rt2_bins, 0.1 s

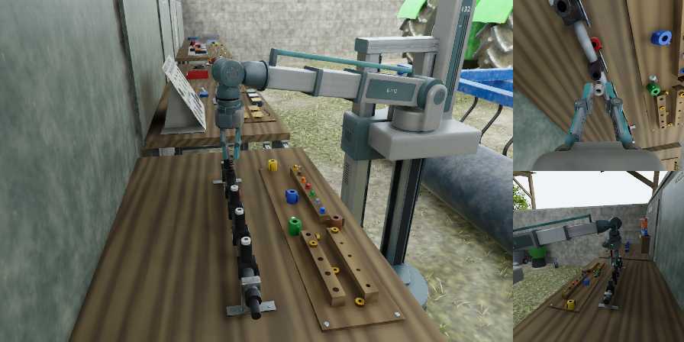R 272 -700 183, 1 0 -100, 37 93 0, 18. Camera 1237 -783 568, -90 15 -41, 16 99 -1

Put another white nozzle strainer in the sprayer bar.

0 128 128 128 128 128 128 220
